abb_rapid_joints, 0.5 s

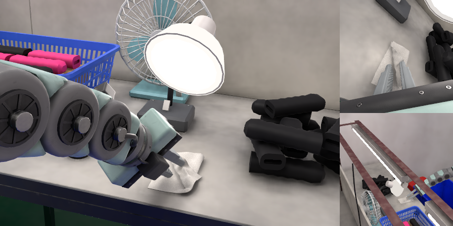R joints 11 -2 19 20 39 -7 -63, 573 -291 32, 76 -24 -61, 37 -61 70, 18. Torso joints 371. Camera 48 -402 355, 90 20 -39, 25 -97 6
MoveAbsJ [11.2,-2.3,18.8,20.0,39.4,-7.5,-62.7], vmax, fine, tool0;
g_MoveTo 17.8;
Set_torso [370.6];

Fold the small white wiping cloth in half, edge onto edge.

MoveAbsJ [11.8,-2.5,23.0,21.3,51.4,-11.0,-60.3], vmax, fine, tool0;
